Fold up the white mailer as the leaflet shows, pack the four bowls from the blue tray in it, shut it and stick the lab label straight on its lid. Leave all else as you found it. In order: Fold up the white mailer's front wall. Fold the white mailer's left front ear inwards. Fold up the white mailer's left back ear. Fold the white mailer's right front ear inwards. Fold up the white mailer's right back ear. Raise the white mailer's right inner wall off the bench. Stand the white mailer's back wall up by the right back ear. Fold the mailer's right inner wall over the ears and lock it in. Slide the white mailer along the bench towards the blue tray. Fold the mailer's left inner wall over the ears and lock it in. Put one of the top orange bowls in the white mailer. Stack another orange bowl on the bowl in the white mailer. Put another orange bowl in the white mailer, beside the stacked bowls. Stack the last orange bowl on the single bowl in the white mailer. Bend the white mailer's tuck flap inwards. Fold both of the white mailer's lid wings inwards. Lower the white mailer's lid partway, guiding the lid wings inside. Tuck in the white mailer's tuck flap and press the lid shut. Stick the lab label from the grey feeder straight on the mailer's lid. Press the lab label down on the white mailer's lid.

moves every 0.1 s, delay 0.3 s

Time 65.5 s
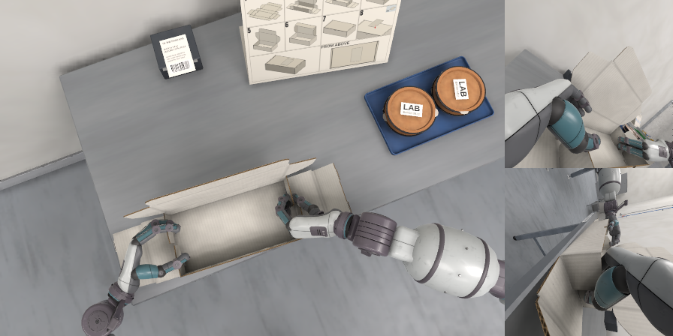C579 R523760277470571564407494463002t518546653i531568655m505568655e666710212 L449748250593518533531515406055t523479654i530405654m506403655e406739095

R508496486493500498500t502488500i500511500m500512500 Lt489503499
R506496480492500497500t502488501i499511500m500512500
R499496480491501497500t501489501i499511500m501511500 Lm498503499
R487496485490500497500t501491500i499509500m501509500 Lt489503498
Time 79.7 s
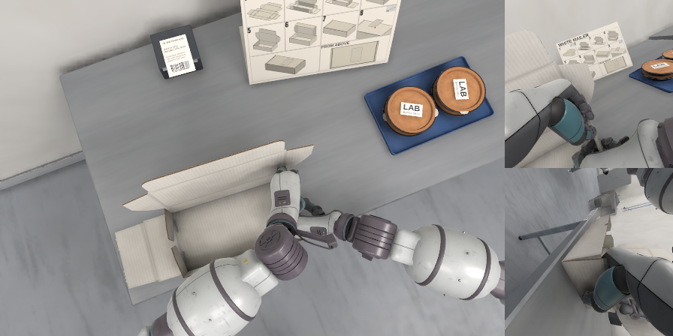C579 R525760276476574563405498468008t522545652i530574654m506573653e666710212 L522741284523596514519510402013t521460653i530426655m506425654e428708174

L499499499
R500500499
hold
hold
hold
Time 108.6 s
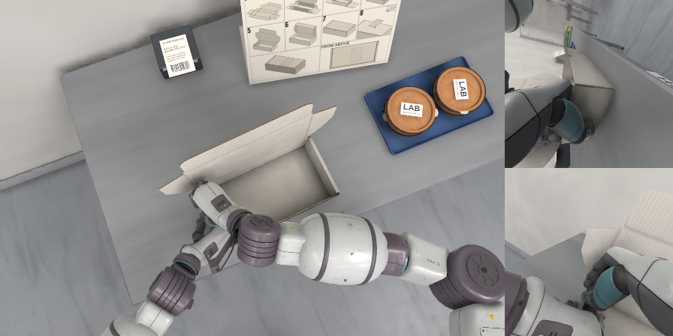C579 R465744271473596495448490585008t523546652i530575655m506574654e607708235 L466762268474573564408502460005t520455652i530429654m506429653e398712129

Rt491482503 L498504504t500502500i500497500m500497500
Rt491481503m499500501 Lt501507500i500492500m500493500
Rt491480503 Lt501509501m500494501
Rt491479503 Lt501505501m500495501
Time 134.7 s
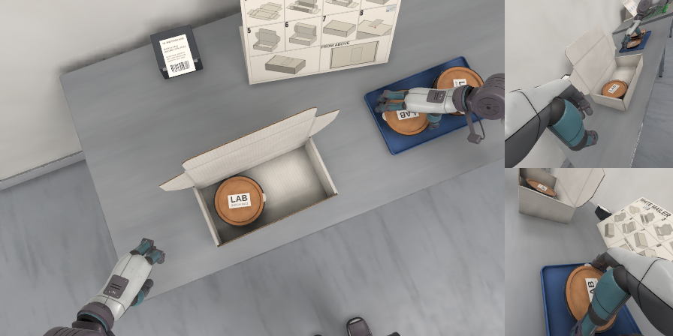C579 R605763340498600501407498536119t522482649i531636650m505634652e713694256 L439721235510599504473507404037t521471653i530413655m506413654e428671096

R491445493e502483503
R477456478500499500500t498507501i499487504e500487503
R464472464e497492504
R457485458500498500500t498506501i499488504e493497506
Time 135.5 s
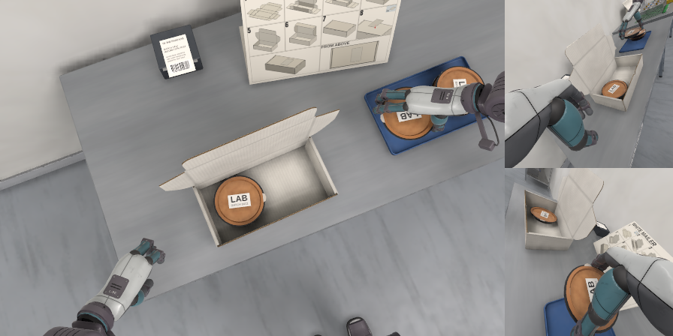C579 R589735324498600501406497534119t521482649i531636650m506634652e712685259 L439721235510599504473507404037t521471653i530413655m506413654e428671096

R454494457500498501500e477503514
R450495462499497501500e468506518
R446498467499497500500e460510520
R443499473e452509521
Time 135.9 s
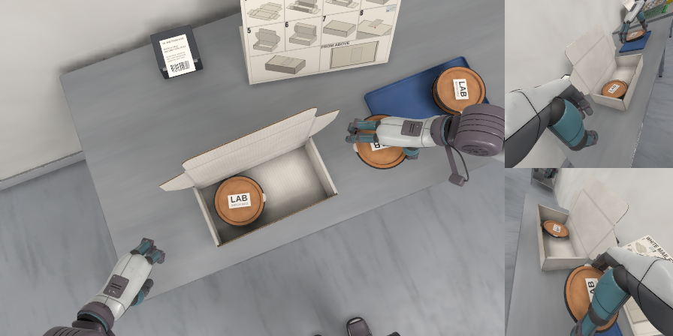C579 R573733308498600501405497532119t521482649i531636650m506634652e707687263 L439721235510599504473507404037t521471653i530413655m506413654e428671096

R441499477500498500500e449509520
R440500480e445508519
R440501481500498501500e444507516
R440500481501498501500e443506513
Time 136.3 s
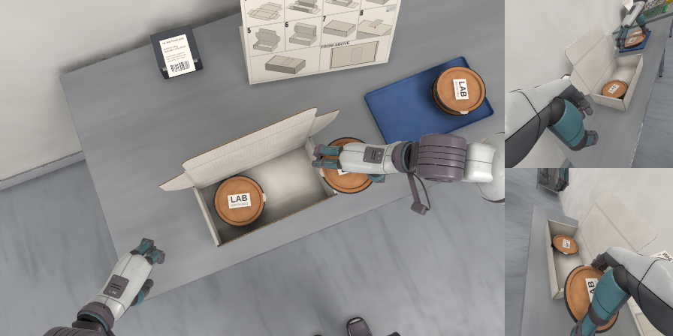C579 R548732292498600501404498529119t521482649i531636650m506634652e684691273 L439721235510599504473507404037t521471653i530413655m506413654e428671096

R440499481501498501500e442505510
R440500481501498501500t499505501e441504507
R440501481501498501500e440503504
R440502481501498501500e440503501
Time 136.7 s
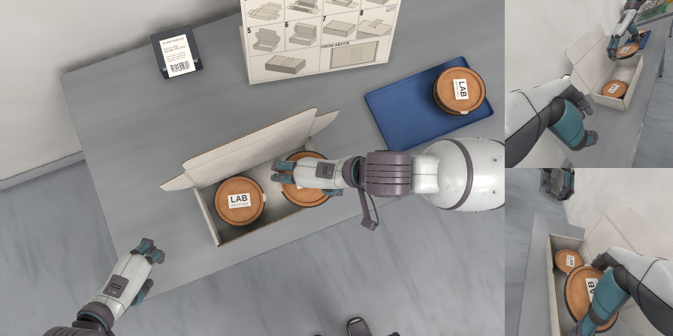C579 R526732285498600500404498527119t521482649i531636650m506634652e666693278 L439721235510599504473507404037t521471653i530413655m506413654e428671096

R446510485500498501500e446508497
R457526492e459514494
R472532498501499501500
R488520501
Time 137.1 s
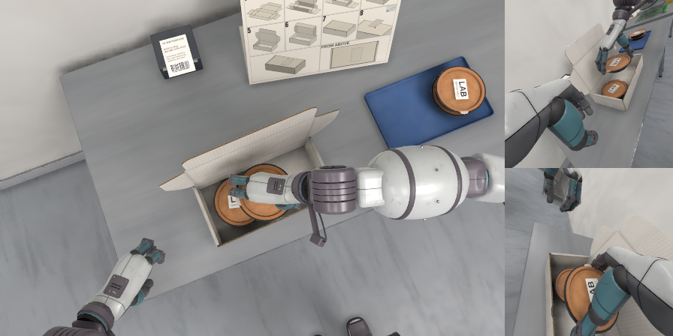C579 R500733277498600500403498524119t521482649i531636650m506634652e640694280 L439721235510599504473507404037t521471653i530413655m506413654e428671096

R499505501501500501500
hold
hold
R500499501
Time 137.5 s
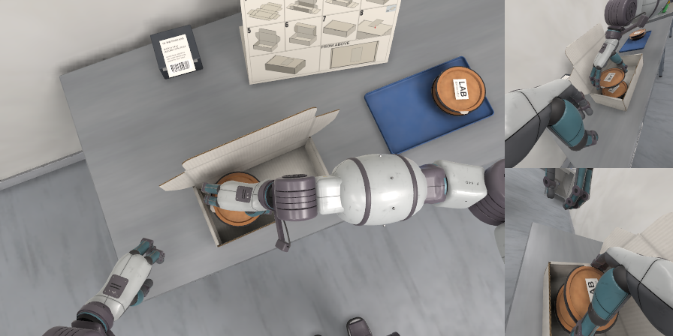C579 R487743275498600500403498522119t521482649i531636650m506634652e628699278 L439722235510599504473507404037t521471653i530413655m506413654e428671096

hold
hold
R500499501
hold
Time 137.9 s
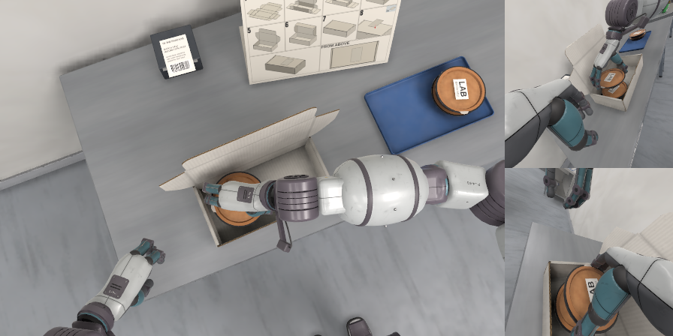C579 R487743275497600501403497522119t521482649i531636650m506634652e628699278 L439721235510599504473507404037t521471653i530413655m506413654e428671096

hold
hold
R500509500
R499519501
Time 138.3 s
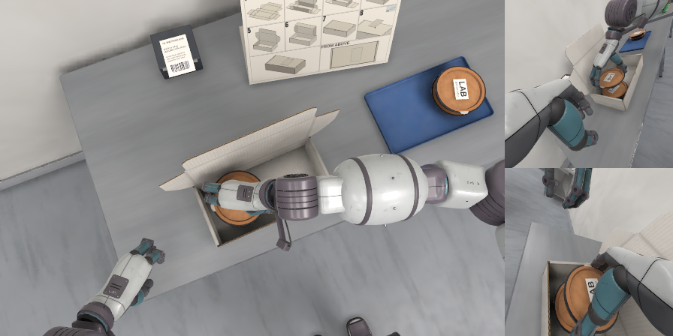C579 R487743275497600501403497522119t521482649i531636650m506634652e628699278 L439721235510599504473507404037t521471653i530413655m506413654e428671096

R499525501
R499524502
R499521501
R500518500e500506498
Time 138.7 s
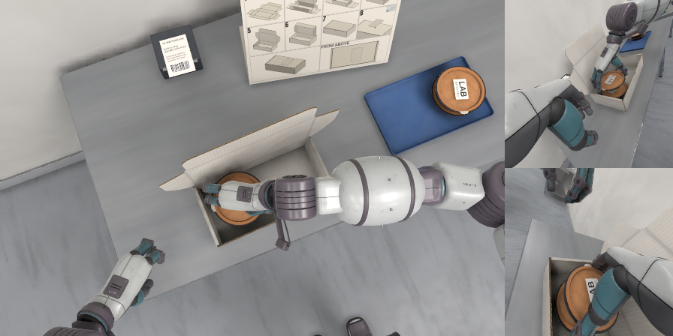C579 R487748275497600501403497522119t521482649i531636650m506634652e628702277 L439721235510599504473507404037t521471653i530413655m506413654e428671096

R500510500
hold
hold
hold
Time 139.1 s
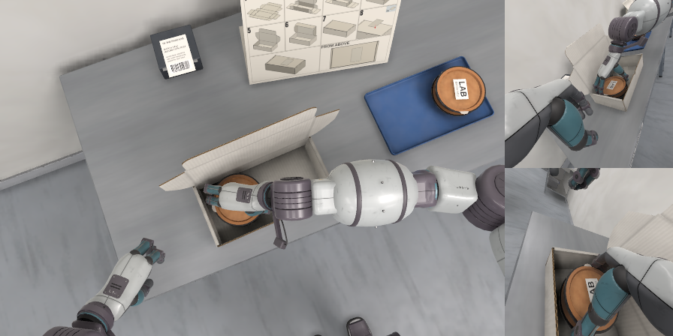C579 R486757276497600501403497522119t521482649i531636650m506634652e628706275 L439721235510599504473507404037t521471653i530413655m506413654e428671096

hold
hold
R501500499
Ri498489503m501494501
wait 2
R500501500t499503500i499495502m501497501
Rt500501500i501500500m500501500
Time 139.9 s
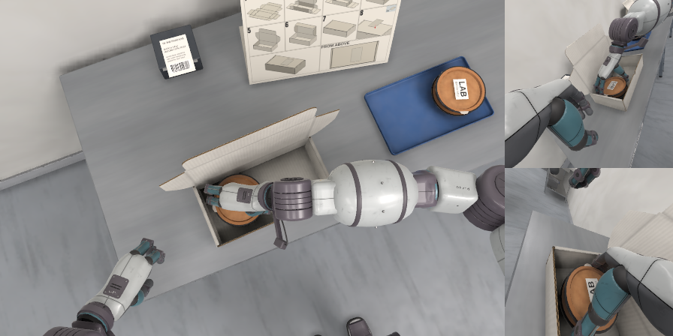C579 R487757275497600501403497522119t521481648i530636650m506634652e628706275 L439721235510599504473507404037t521471653i530413655m506413654e428671096

Rt500499500i500501500
Rt500499500m500501499
Rt500499499i500500499
Rt500499499i500500499m500501499
Rt500496497i500504497m500504497
Rt499495497m500505496
Rt500497498
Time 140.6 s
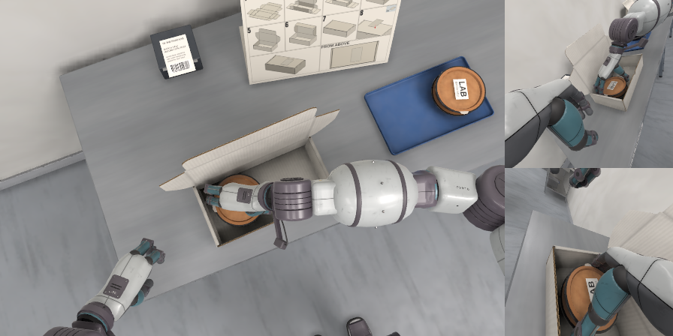C579 R487758275497600501403497522119t521479647i530638649m506636651e628706275 L439721235510599504473507404037t521471653i530413655m506413654e428671096

Rt500499500
R501482499m500501500
R502451497i499499500m500501500
R515436499e511467512
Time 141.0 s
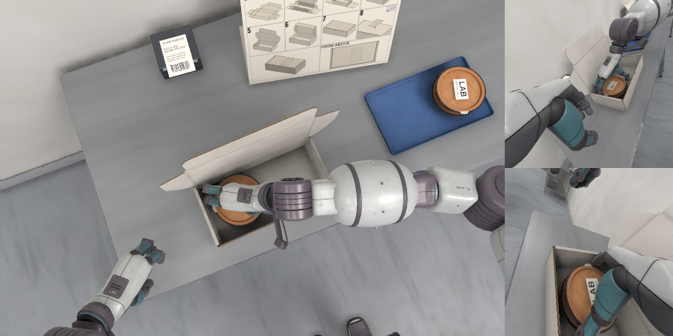C579 R487757275497600501403497522119t521475645i530642646m506641648e628706275 L439721235510599504473507404037t521471653i530413655m506413654e428671096

R537447504500501499500
R558468512
R571485519499502500500e569492501
R577496524499502500500e576494496
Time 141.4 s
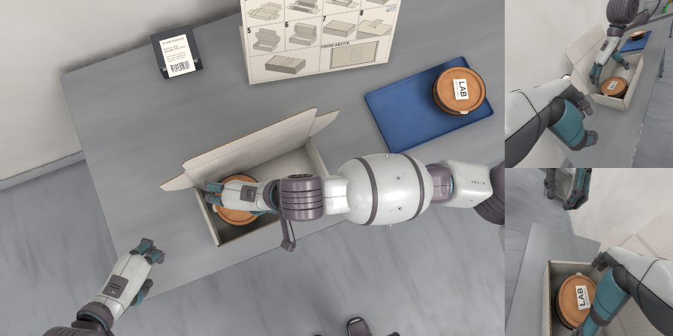C579 R494736276497600502403497523119t521475645i530641646m506642647e635696279 L439722235510599505473507404037t521471653i530413655m506413654e428671096

R578499525499502499500e576494491
R577501524e574493486
R577499524499502499500e573491481
R577500526e571490477
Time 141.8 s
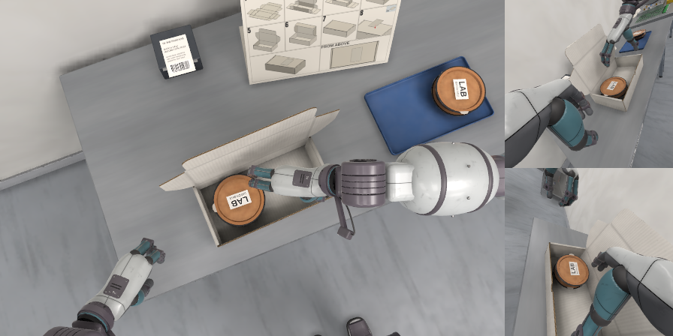C579 R521732283496600502403496525119t521475645i530641646m506642647e657694279 L439721235510599505473507404037t521471653i530413655m506413654e428671096

R577501529499502499500e566488474
R574502534499502499500e559487473
R571503539499502499500e551488473
R568505543499502499500e542490475
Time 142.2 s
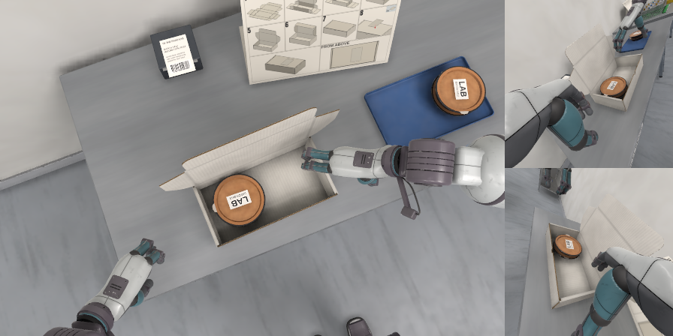C579 R556732295497600502404497528119t521475645i530641646m506642647e695689269 L439721235510599505473507404037t521471653i530413655m506413654e428671096

R566504546e534490478
R565504547500502499500e529491480
R565505548500502499500e524493482
R565505547500502500500e519494485
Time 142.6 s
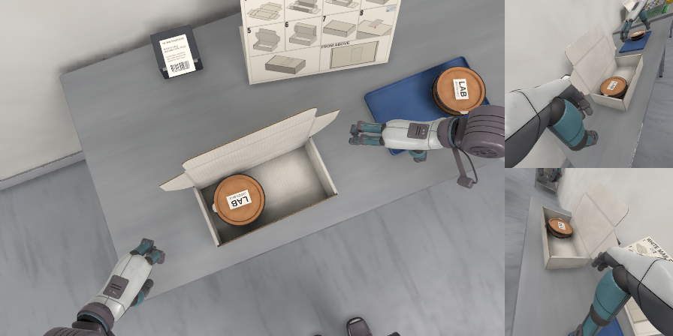C579 R582733311497600501405497530119t521475645i530641646m506642647e711685260 L439721235510599505473507404037t521471653i530413655m506413654e428671096

R565504547500502500500e514496488
R564504547500503499500e509498492
R564505548e504497497
R559514543500502499500
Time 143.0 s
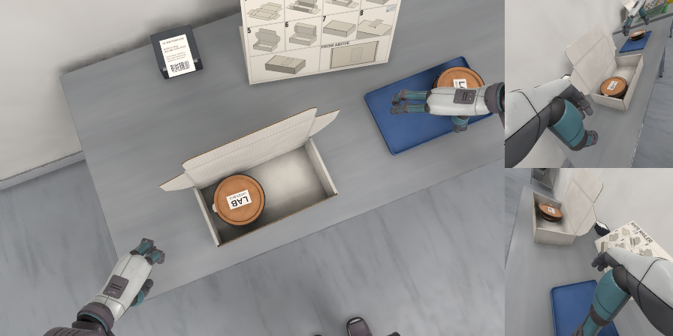C579 R613735333497600501406496533119t521475645i530641646m506642647e723682251 L439721235510599505473507404037t521471653i530413655m506413654e428671096

R550528537500502499500
R534531525
R515518512
hold
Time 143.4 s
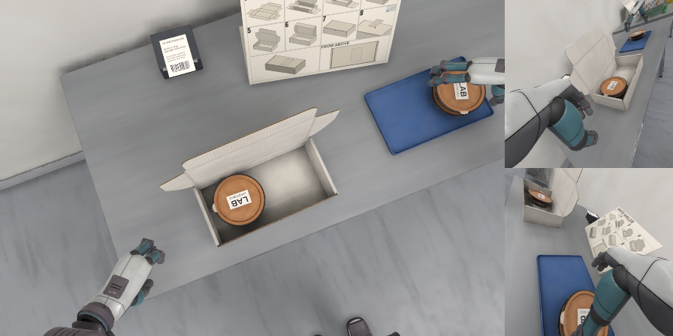C579 R638741352497600500407497535119t521475645i530641646m506642647e723683250 L439721235510599505473507404037t521471653i530413655m506413654e428671096

R499498499
hold
hold
R499513502t499498499i500502499m500502499
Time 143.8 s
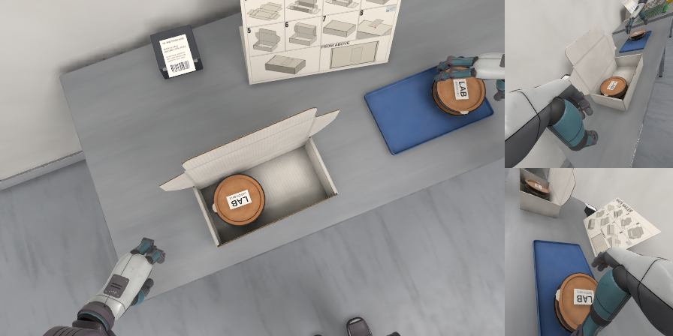C579 R641745355497600501407497536119t521475645i530641646m506642647e722685251 L439721235510599505473507404037t521471653i530413655m506413654e428671096

R498524503t500495497i500505497m500504497
R498530502t499496497m500504497
R499527501
R500517500t501499499
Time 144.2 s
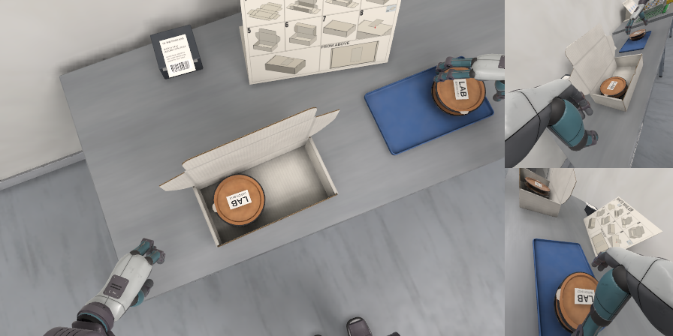C579 R641748355498600501407498536119t521474645i530642646m506643647e722685251 L439721235510599505473507404037t521471653i530413655m506413654e428671096

hold
hold
hold
hold
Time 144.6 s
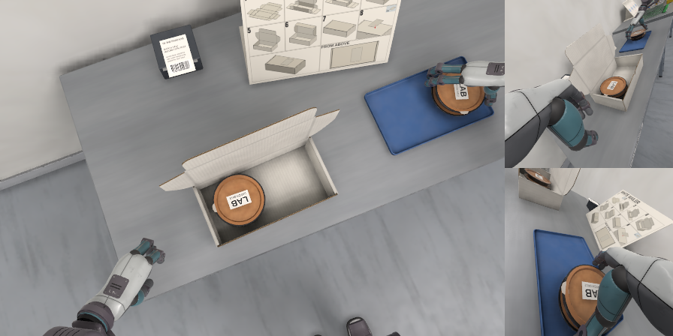C579 R641758356498600501407497536119t521470642i530646643m506646644e720690251 L439721235510599504473507404037t521471653i530413655m506413654e428671096

hold
Rt500503502i500496503m500497502
Rt500505503i500494504m500495504
Ri500494504
Rt500503502i500495504m500495504
Ri500497502
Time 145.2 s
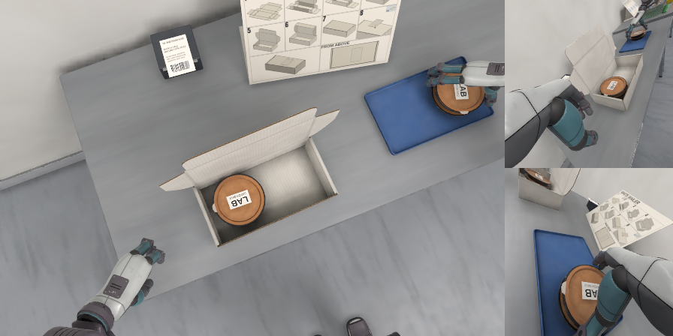C579 R641757356498600501407498536119t522472643i530644645m506644645e720690251 L439721235510599504473507404037t521471653i530413655m506413654e428671096

Rt500502501
Rt500503501m500499500
Rt500500499i500499500m500499500
Rt500502500i500495502m500497501
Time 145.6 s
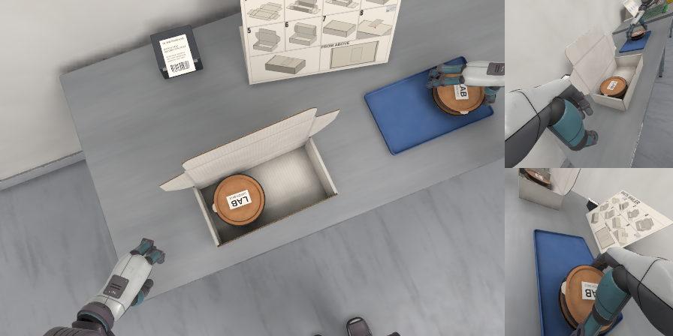C579 R641757356498600501407498536119t521476646i529638649m506639650e720690251 L439721235510599504473507404037t521471653i530413655m506413654e428671096

Rt500505502i500493503m500496501
Rt500509503i500491503m500495501
hold
Rt500505502i500493503m500498501
R500499500t499509503i500488504m500496501
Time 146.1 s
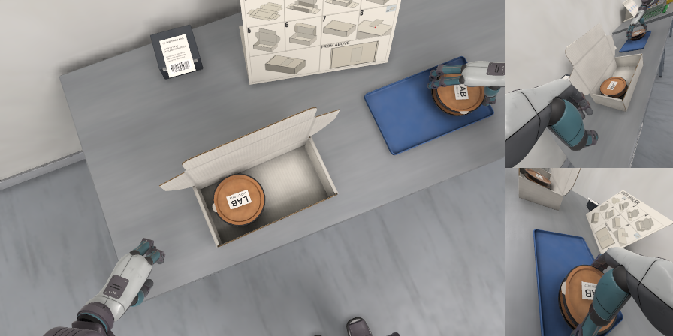C579 R641757356498600501407497536119t522479647i530635650m506635651e720690251 L439721235510599504473507404037t521471653i530413655m506413654e428671096

R500495500t499518504i499481505m500493501
R500487500t499519504i499481505m500493501e502492500
R500475501t499516503i499482505e503489500
R496463498t499513503i499483505e504486500
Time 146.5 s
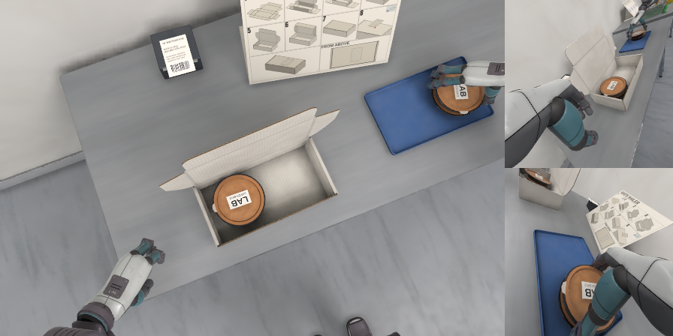C579 R641757355498600501407498536119t522482649i530636650m506634651e721689251 L439721235510599504473507404037t521471653i530413655m506413654e428671096

R489455494t499512502i499484505
R477458486t499512502
R464474475500499500500t499511502m501494502
R454488466500498500500t499509502i499485505
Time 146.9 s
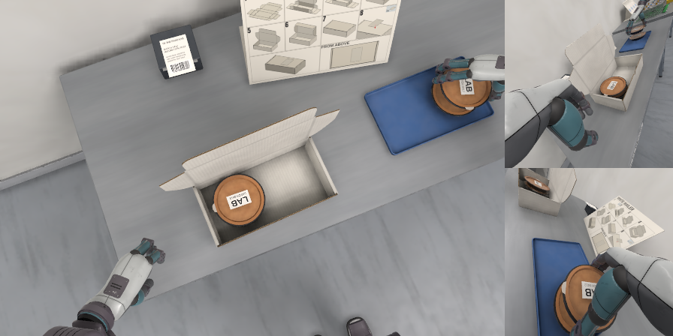C579 R640746355498600501407498536119t522482649i530636650m505634651e722686251 L439721235510599504473507404037t521471653i530413655m506413654e428671096

R452494464500498500500t499508501e500497501
R452496464500498501500t499507501e497499503
R452496463500498501500t498506501i498486504m501494501e494502505
R451496463500498501500e492502507
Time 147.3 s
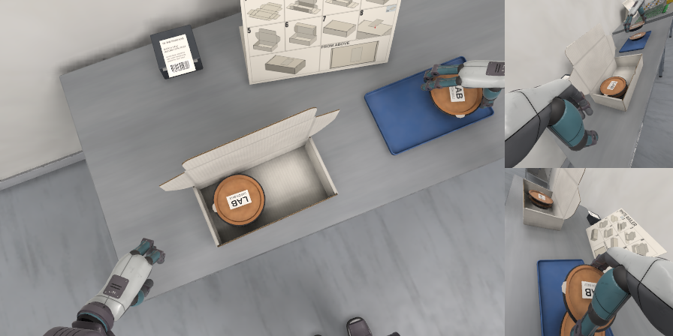C579 R622736342498600501406498534119t522483649i530637650m506635652e723682251 L439721235510599504473507404037t521471653i530413655m506413654e428671096

R451496463499498501500t498505501i499487504m501495501e489502509
R451496463499498501500e486503511
R452496463500498501500t499506501i499486504e484504512
R452497463500498500500e483505513
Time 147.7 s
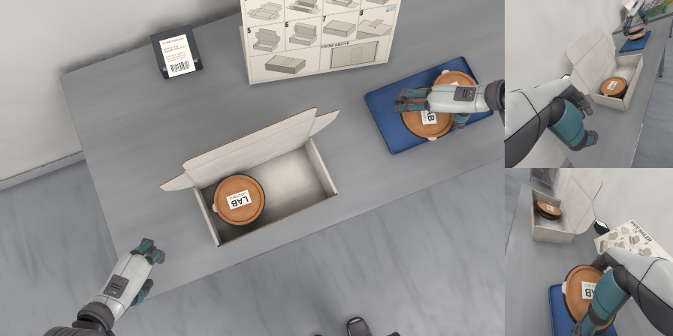C579 R601734326498600501405498532119t522482649i530636650m506634652e719683254 L439721235510599504473507404037t521471653i530413655m506413654e428671096

R452496463500498500500e478506515
R451496465500498501500e476506516
R450497466500497501500t499508501i499486504e471507518
R448498469e465508520
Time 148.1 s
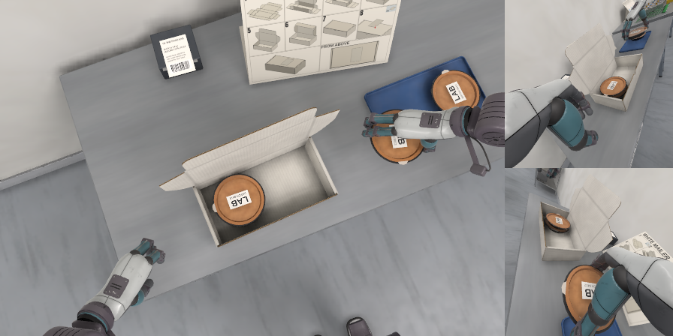C579 R584733312498600501405498530119t522481648i530635651m506634652e714684258 L439721235510599504473507404037t521471653i530413655m506413654e428671096

R446498473500498500500t499509502e459509521
R444499479500498501500t499510502i498484504m500495500e454510521
R441500483500498501500t499511503m500494501e449509521
R441502487500498500500i498484505e446509519
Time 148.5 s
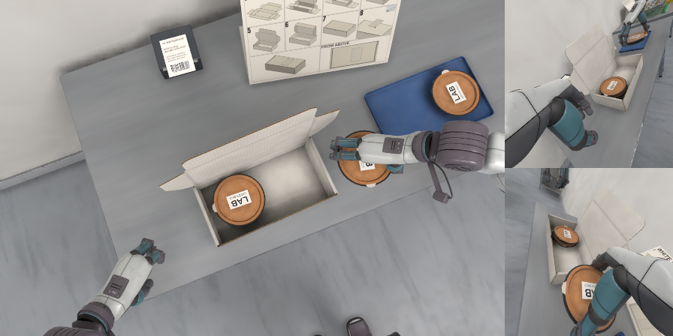C579 R562732298498600501404498527119t522482648i530635651m506634652e701687266 L439721235510599504473507404037t521471653i530413655m506413654e428671096

R441503488500498500500e445507517
R448513492e451510511
R460528497501499501500t499509501i499485504m501495500e462515505
R476530501501499501500t499507501i499486504
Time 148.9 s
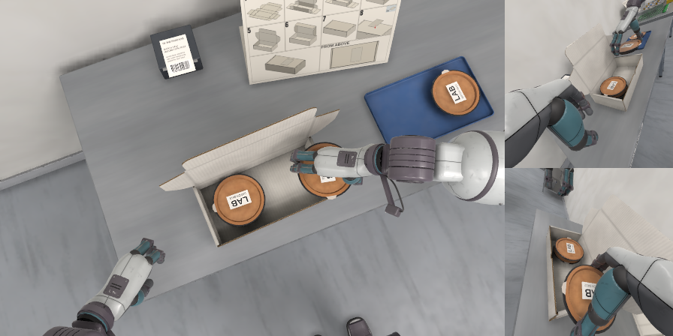C579 R537733292498600500403498524119t522481649i530635651m506633652e680691275 L439721235510599504473507404037t521471653i530413655m506413654e428671096

R491518501t499505500m501496500
R499503501t499506501i499485505m501495501
Rt499508502i499484505
Rt499511503i499483505m501494501
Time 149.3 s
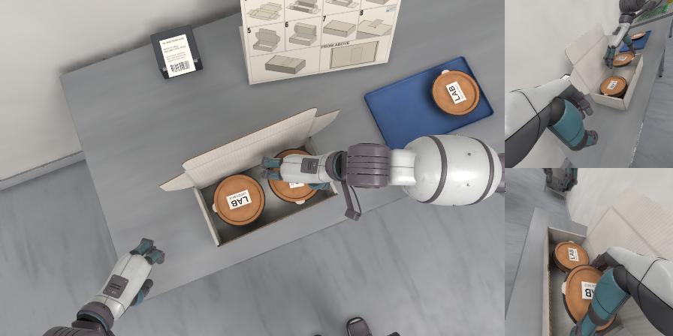C579 R522743290498600500403498523119t522482648i530636650m506634652e663696278 L439722235510599504473507404037t521471653i530413655m506413654e428671096

hold
R500502500t499509502i498485504m500496501
R500510500t499507501i498486504
R500520501t499506501
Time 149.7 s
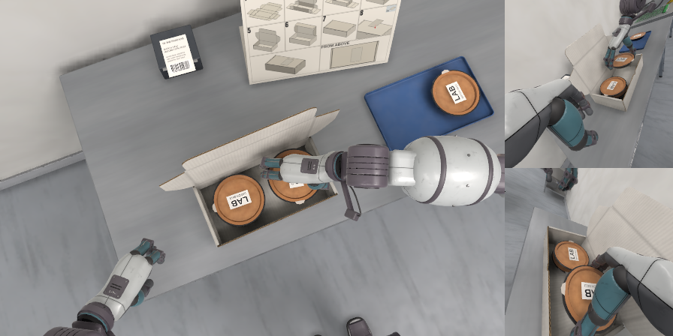C579 R522743290497600501403497523119t522481649i530635651m506633652e663697277 L439721235510599505473507404037t521471653i530413655m506413654e428671096

R499526501i499487504
R499527500i499486504
R499525500500501500500t499506501m501496500
R499525500
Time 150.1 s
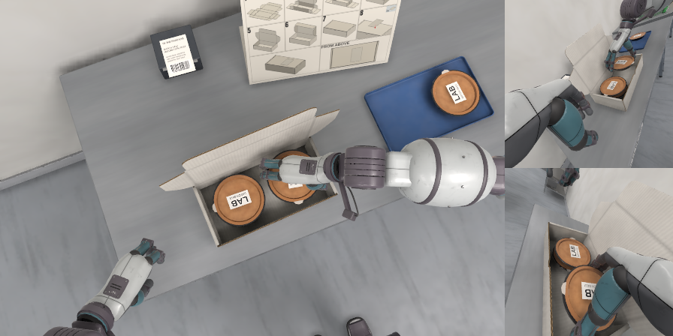C579 R522749291497600501403497523119t522481648i530635651m506633652e663699277 L439721235510599504473507404037t521471653i530413655m506413654e428671096

R500522500e499508497
R500518500t499508502i499485504e500505498
R500510500t499509502m501496501
Rt499510502i499484504
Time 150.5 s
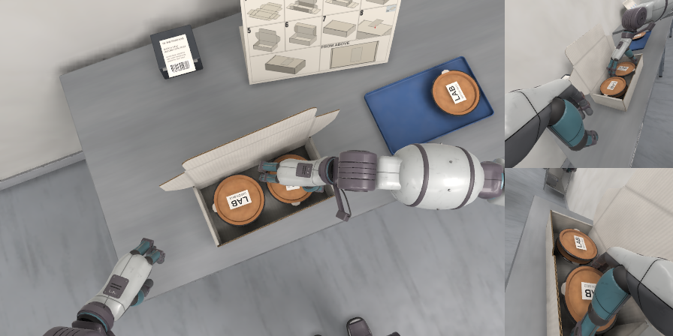C579 R522761291498600500403498523119t522480648i530634651m506633652e662706274 L439721235510599504473507404037t521471653i530413655m506413654e428671096

hold
Rt499509502
R500501500t499506502i499488504m500496501
Rt500502500i499496501m500499500
Rt500500499i500500499m500501500
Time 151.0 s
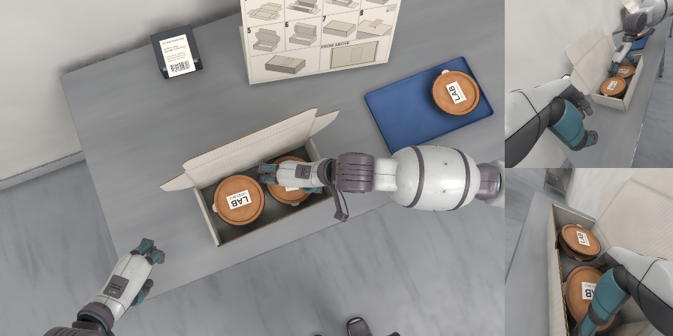C579 R522764291498600500403498523119t521480648i530635651m506633652e662707274 L439721235510599504473507404037t521471653i530413655m506413654e428671096

Rt500500499i500500499m500501499
Rt500499500i500501500m500501499
Rt500499500i500501500m500501499
Rt496498499i500502499m500503498
Rt500496498i500503498m500504498
Rt498497498i500503498m500503498
Rt501499499m500503498
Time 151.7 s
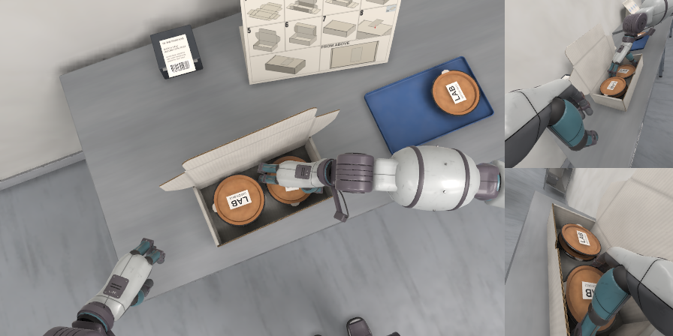C579 R522764291498600500403498523119t521478647i530637649m506635651e662707274 L439721235510599504473507404037t521471653i530413655m506413654e428671096

R500495500t501500500i500502499m500503498
R501469499t502500500
R503440498
R511428497m500501500e510465509
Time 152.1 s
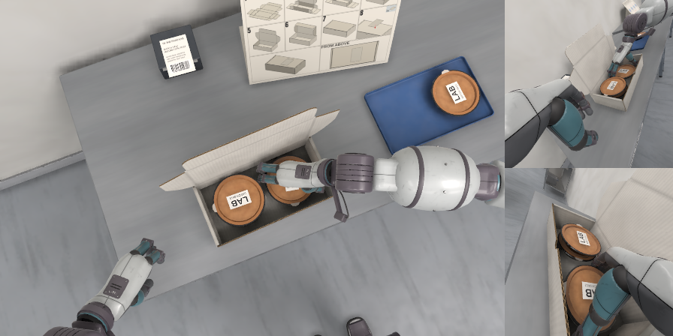C579 R522764291497600500403497523119t520475645i530640647m506639648e662707274 L439721235510599504473507404037t521471653i530413655m506413654e428671096

R523436497e520466506
R545458503500501500500e541475497
R565481510499502500500e559484487
R575494517499503500500
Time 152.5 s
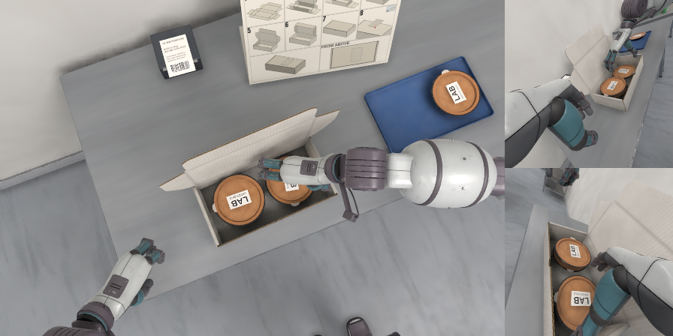C579 R525740290497600501403497523119t522475645i530641647m506642647e667694277 L439721235510599505473507404037t521471653i530413655m506413654e428671096

R576498520
R573501526499502499500
R569502533499502499500e551487474
R565503540499502499500e543486476
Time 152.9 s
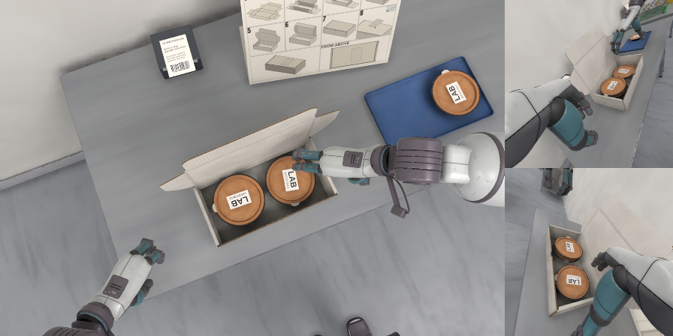C579 R551732295496600502404496526119t522475645i530641647m506642647e694689269 L439721235510599505473507404037t521471653i530413655m506413654e428671096

R563504544499503499500e535489478
R562505546e527493481
R562505547500502499500e523494483
R561504547500503499500e518495486
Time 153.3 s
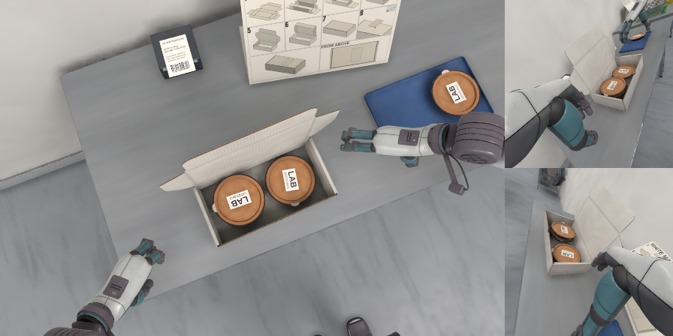C579 R580732309497600501404496529119t522475645i530641647m506642647e713684259 L439721235510599505473507404037t521471653i530413655m506413654e428671096

R560504546500503499500e514495489
R560504546e511495491
R561505546500502500500
R561507546500503500500
